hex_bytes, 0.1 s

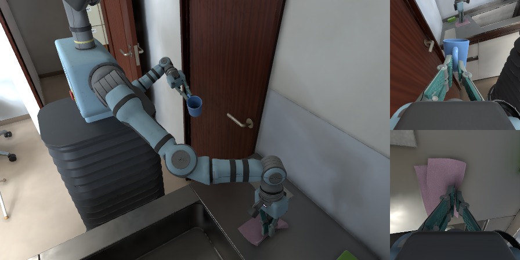R 233 719 412, 12 98 -17, 54 -21 -82, 2. L -31 614 1030, 50 34 -79, -86 26 -43, 10. Camera 745, 0 62 78, 100 0 0

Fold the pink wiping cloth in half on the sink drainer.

7F77DC7EB78E809799FF6800800800800800800FFF
